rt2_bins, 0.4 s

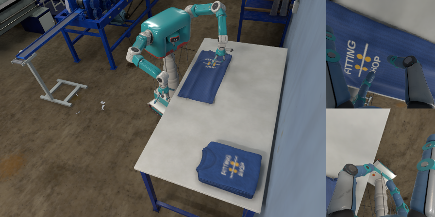R 494 -490 105, -8 1 -100, -100 3 8, 38, tips 0 -26 123, 95 0 110, 0 25 123, -96 0 109. L 515 132 105, -9 1 -100, 100 -3 -9, 37, tips 0 25 124, 96 0 109, 0 -25 123, -96 0 108. Base. Camera 1567 -1276 1425, -55 39 -74, 66 74 -11

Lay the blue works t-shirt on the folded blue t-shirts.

0 130 129 128 128 128 128 179 128 128 128 128 128 128 128 128 128 128 128 128 128 129 128 128 128 128 179 128 128 128 128 128 128 128 128 128 128 128 128 122 133 103
